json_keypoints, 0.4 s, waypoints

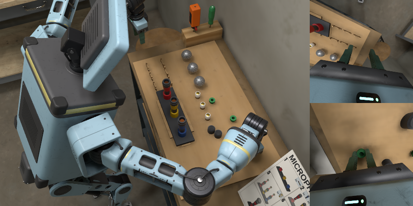R 553 -428 36, 0 -1 -100, 9 100 -1, 25. L 421 198 209, 0 0 -100, 1 100 0, 50. Base. Camera 23 -818 1291, 22 52 -83, 88 -48 -6
{"right": {"points": [553.5, -426.5, 156.0, 550.9, -450.2, 36.2, 555.0, -405.7, 35.7]}, "left": {"points": [420.4, 198.1, 329.0, 421.1, 233.2, 209.1, 420.2, 163.4, 208.9]}, "base": [0.0, 0.0, 0.000]}

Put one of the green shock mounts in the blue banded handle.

{"right": {"points": [553.5, -426.6, 178.7, 552.1, -438.0, 58.8, 553.9, -418.0, 58.6]}, "base": [-0.1, 0.1, 0.000]}
